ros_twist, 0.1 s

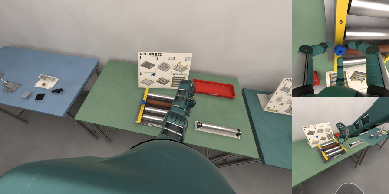R 579 -42 89, 6 20 -98, 26 94 21, 49, tips 0 -33 152, 28 16 152, -28 16 152. Base. Camera 96 26 861, 52 21 -83, 37 -93 0

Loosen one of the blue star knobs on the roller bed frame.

twist: {linear: {x: 0.001, y: 0.003, z: -0.006}, angular: {x: -0.03, y: -0.01, z: -2.25}}
gripper: {position: 0.049}
thumb: {thumb_x: 0.000, thumb_y: 0.000, thumb_z: 0.000}
index: {index_x: 0.000, index_y: 0.000, index_z: 0.000}
middle: {middle_x: 0.000, middle_y: 0.000, middle_z: 0.000}
cmd_vel: {linear: {x: 0.000, y: 0.000}, angular: {z: 0.00}}
